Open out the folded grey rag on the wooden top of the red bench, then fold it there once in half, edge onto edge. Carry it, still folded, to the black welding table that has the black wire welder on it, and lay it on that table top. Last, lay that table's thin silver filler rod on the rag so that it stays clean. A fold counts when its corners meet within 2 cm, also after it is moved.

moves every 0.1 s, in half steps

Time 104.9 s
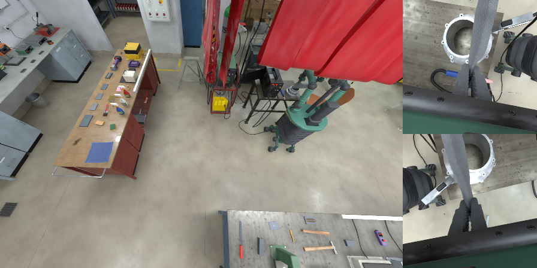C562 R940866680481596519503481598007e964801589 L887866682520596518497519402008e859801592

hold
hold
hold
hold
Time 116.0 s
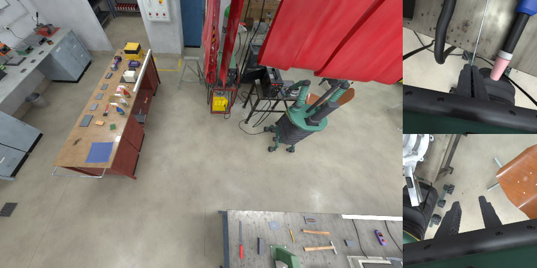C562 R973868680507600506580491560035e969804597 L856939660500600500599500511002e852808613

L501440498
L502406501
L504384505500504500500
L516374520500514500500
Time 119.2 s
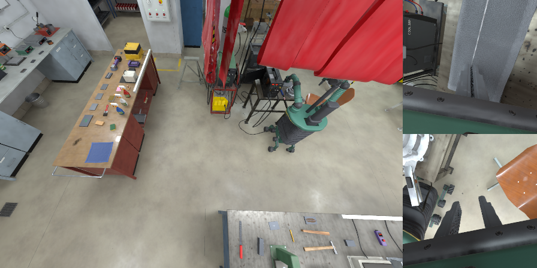C562 R973868680507600506580491560035e969803597 L883928759502588548497548412002e860847653

L499536504
L499524502500500500510
L499512497500500500508
L499500497
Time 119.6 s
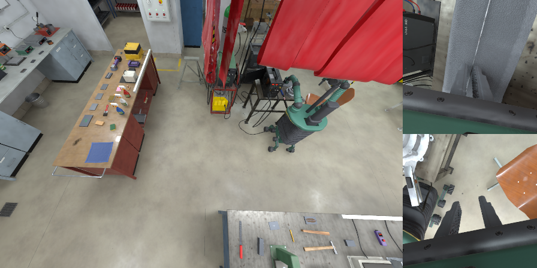C562 R973868680507600506580491560035e969803597 L883933759502588548497548412010e860851654

hold
L499494497500500500505
L501488496
L498478492
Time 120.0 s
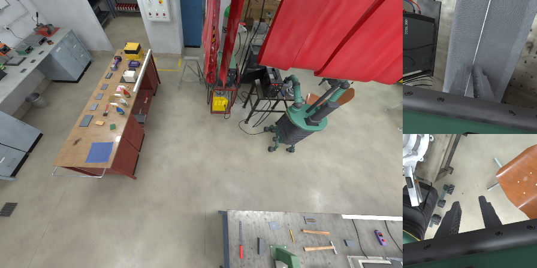C562 R973868680507600506580491560035e969803597 L883932759502588548497548412015e860851654

L498468484
L499460480
L499448476
L498438470
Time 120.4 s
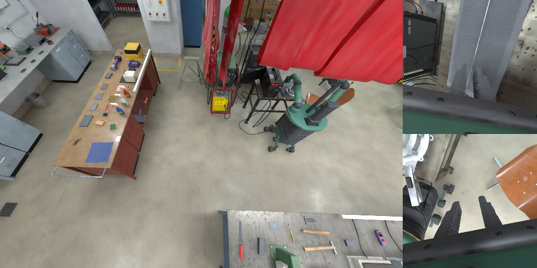C562 R973868680507600506580491560035e969803597 L883925756502588548497548412015e859843651

L498422463
L499408458
L498400456e484442458
L500406457e486450460
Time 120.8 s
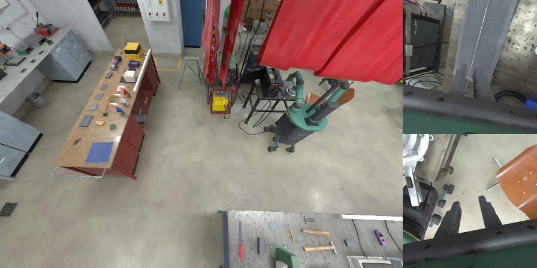C562 R973868680507600506580491560035e969803597 L883904747502588548497548413015e856830642

L497424465e492464468
L500446474
L499470487
hold
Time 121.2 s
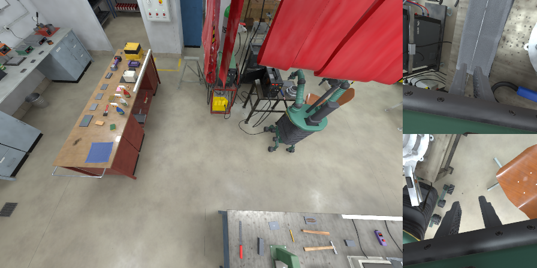C562 R973868680507600506580491560035e969803597 L883895742502588548497548412015e855824637

hold
L501498498
hold
hold
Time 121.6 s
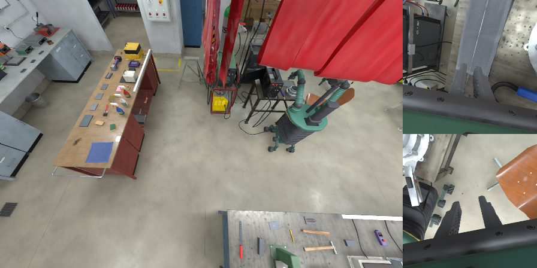C562 R973868680507600506580491560035e969803597 L883895743502588548497548412015e855824637

hold
hold
hold
hold
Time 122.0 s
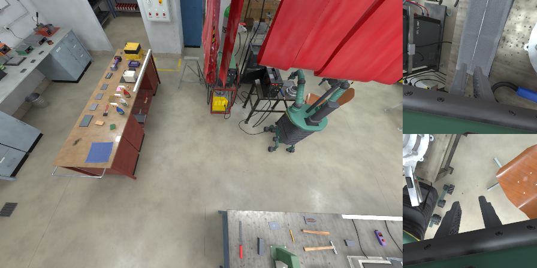C562 R973868680507600506580491560035e969803597 L883895743502588548497548412015e855824637

done
